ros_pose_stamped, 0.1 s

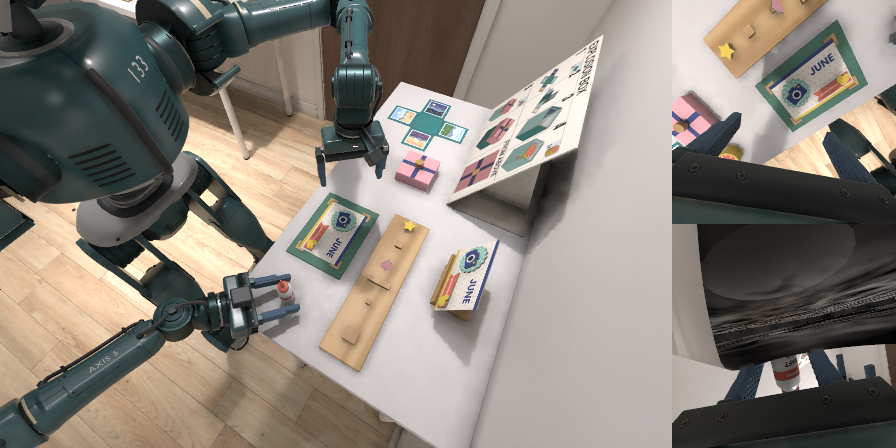R 387 -26 31, 61 74 -27, -77 64 0, 57. L 388 230 138, 0 0 -100, -76 -65 0, 110. Base. Camera 589 -162 634, -28 46 -84, 86 50 -2
right_pose: {position: {x: 0.3871, y: -0.0262, z: 0.0313}, orientation: {x: -0.339, y: 0.723, z: 0.255, w: 0.545}}
right_gripper: {position: 0.0575}
left_pose: {position: {x: 0.3876, y: 0.2303, z: 0.1375}, orientation: {x: -0.907, y: 0.421, z: 0.001, w: 0.001}}
left_gripper: {position: 0.1100}
base: {forward: 0.0000, left: 0.0000, turn_left: 0.000}

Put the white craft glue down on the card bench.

right_pose: {position: {x: 0.3873, y: -0.0265, z: 0.0313}, orientation: {x: -0.339, y: 0.723, z: 0.255, w: 0.545}}
right_gripper: {position: 0.0598}
base: {forward: -0.0001, left: -0.0001, turn_left: 0.000}
